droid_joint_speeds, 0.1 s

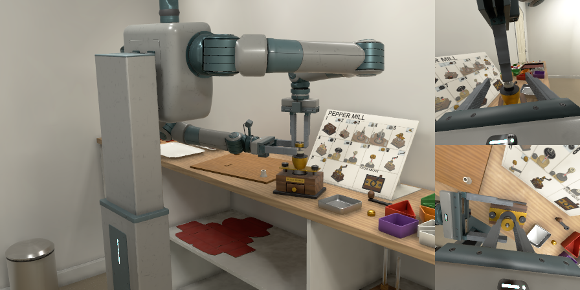R joints 87 34 -101 117 82 -80 60, 513 -125 188, 0 0 -100, 41 -91 -1, 35. L joints 33 31 -76 108 105 7 113, 513 -119 170, 41 -91 0, -91 -41 0, 100. Torso joints 881. Base. Camera -842 -1400 607, 59 78 -22, 79 -61 -3

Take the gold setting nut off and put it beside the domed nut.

[0.07, 0.01, 0.05, 0.02, 0.09, -0.05, -0.01, 0.86, -0.10, 0.02, 0.09, 0.03, -0.08, -0.06, 0.03, 0.22, 0.000, 0.000, 0.000, 0.00]
